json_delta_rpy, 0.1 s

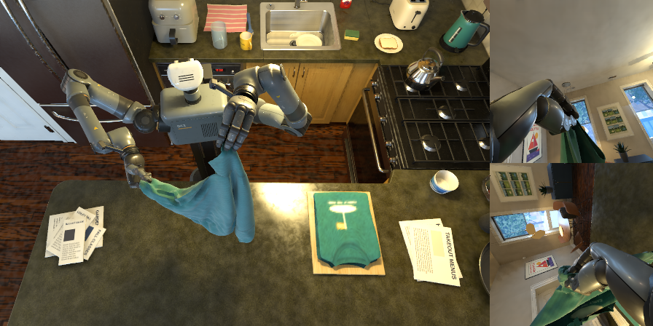R 469 -150 600, 59 68 44, 71 -18 -69, 0, tips 16 41 124, 24 49 124, 6 46 124, -14 43 56. L 536 106 893, 84 -46 -30, -41 -15 -90, 0, tips 11 -40 122, 23 -47 124, 6 -59 125, -13 -49 119. Base. Camera 882 112 1459, -45 5 -89, 14 99 -1

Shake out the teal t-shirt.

{"right": {"position": {"x": 1.5, "y": -5.7, "z": 8.8}, "rotation": {"roll": -2.5, "pitch": -0.9, "yaw": -1.6}}, "left": {"position": {"x": -0.7, "y": 5.4, "z": -5.4}, "rotation": {"roll": -0.7, "pitch": 0.7, "yaw": 0.5}}}
